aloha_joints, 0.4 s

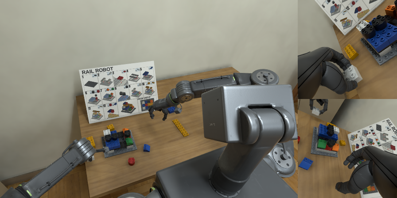R joints 110 42 -111 115 83 -43 28, 488 -58 155, 0 -1 -100, 64 77 0, 41, tips 13 13 105, 20 66 105, 5 67 105, -8 34 55, -18 33 50. L joints 76 77 -91 129 44 -62 66, 458 283 63, 0 0 -100, -100 -3 0, 26, tips 12 -19 104, 20 -57 105, 6 -57 105, -8 -35 48, -18 -34 44. Torso joints 640. Base. Camera -57 245 789, 70 -32 -64, -38 -92 4
[1.321, 1.348, -1.590, 2.255, 0.763, -1.073, 1.157, 0.32, 0.012, -0.019, 0.104, 0.020, -0.057, 0.105, 0.006, -0.057, 0.105, -0.008, -0.035, 0.048, -0.018, -0.034, 0.044, 1.917, 0.735, -1.941, 2.009, 1.453, -0.754, 0.487, 0.51, 0.013, 0.013, 0.105, 0.020, 0.066, 0.105, 0.005, 0.067, 0.105, -0.008, 0.034, 0.055, -0.018, 0.033, 0.050, 0.640, 0.000, 0.000, 0.000]

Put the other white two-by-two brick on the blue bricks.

[1.365, 1.335, -1.578, 2.156, 1.124, -0.827, 0.491, 0.14, 0.015, -0.044, 0.095, 0.019, -0.045, 0.102, 0.005, -0.043, 0.100, -0.008, -0.035, 0.048, -0.018, -0.034, 0.044, 1.917, 0.736, -1.941, 2.009, 1.453, -0.753, 0.487, 0.51, 0.013, 0.013, 0.105, 0.019, 0.066, 0.105, 0.005, 0.067, 0.105, -0.008, 0.034, 0.055, -0.018, 0.033, 0.049, 0.640, 0.000, 0.000, 0.000]
